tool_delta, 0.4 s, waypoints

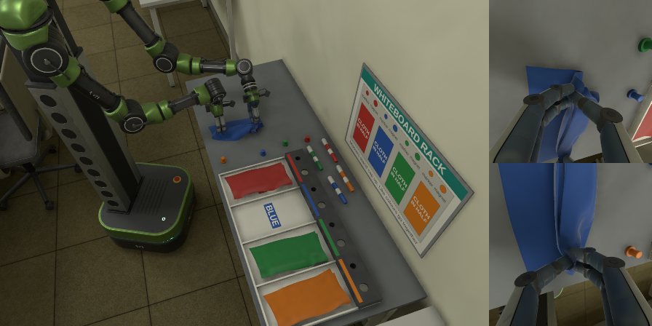R -174 1194 1141, 8 96 -26, 29 -28 -92, 0, tips 0 -5 142, 12 7 144, -12 7 144. L -16 1194 1190, 8 96 -26, 29 -27 -92, 0, tips 0 5 145, 12 -3 147, -12 -4 147. Base. Camera 1227, -4 78 62, 100 6 0

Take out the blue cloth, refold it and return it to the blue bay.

R500504499500500500500t500492501i500507501m500508501 L499504498t500505498i500492498m500493498
